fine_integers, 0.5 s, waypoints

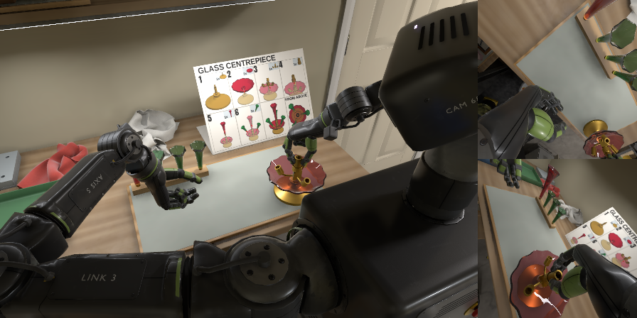R 430 -91 137, 0 0 -100, 79 61 0, 13, tips 15 33 124, 24 59 125, 6 63 125, -10 40 61, -21 40 56. L 420 208 155, 3 -91 -41, 1 -41 91, 22, tips 15 -28 124, 24 -65 125, 6 -66 125, -10 -41 66, -21 -39 59. Base. Camera -135 324 700, 71 -30 -63, -39 -92 0
42978,-9108,13652,-13784,-28205,66,1288,1515,3288,12415,2361,5902,12530,631,6252,12501,-991,4042,6123,-2121,3967,5556,41973,20827,15486,19887,317,189,2184,1519,-2843,12390,2354,-6488,12510,612,-6568,12496,-983,-4059,6635,-2113,-3949,5916,0,0,0

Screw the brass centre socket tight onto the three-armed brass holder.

42981,-9079,13601,-25295,-18522,38,23,1625,4420,12086,2272,5226,12308,569,5617,12277,-984,4133,5648,-2138,4092,5211,41984,20872,15440,19885,318,185,2228,1475,-2757,12361,2358,-6435,12554,611,-6560,12499,-986,-4060,6649,-2168,-3949,5846,7,-23,0
